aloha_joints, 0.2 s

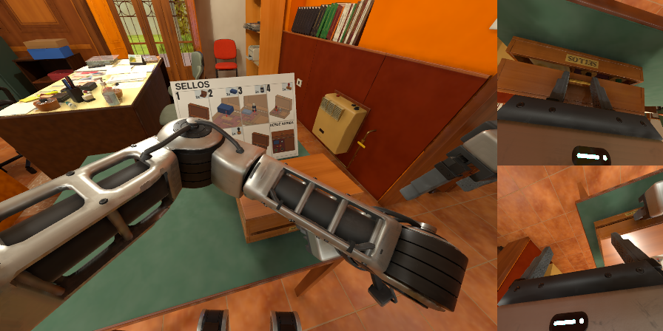R joints 101 90 -76 133 -79 98 -146, 314 -330 201, 20 4 -98, -18 98 0, 110. L joints 85 -24 -100 97 55 -112 133, 313 -134 77, 63 17 -76, -26 96 0, 40. Torso joints 329. Base. Camera 123 1 427, 73 2 -68, 2 -100 0
[1.477, -0.411, -1.748, 1.689, 0.965, -1.948, 2.316, 0.36, 1.763, 1.571, -1.331, 2.320, -1.384, 1.708, -2.551, 1.00, 0.329, 0.000, 0.000, 0.000]

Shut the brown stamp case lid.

[1.400, -0.411, -1.747, 1.679, 0.881, -1.990, 2.287, 0.34, 1.761, 1.571, -1.333, 2.321, -1.387, 1.705, -2.551, 1.00, 0.330, 0.000, 0.000, 0.000]
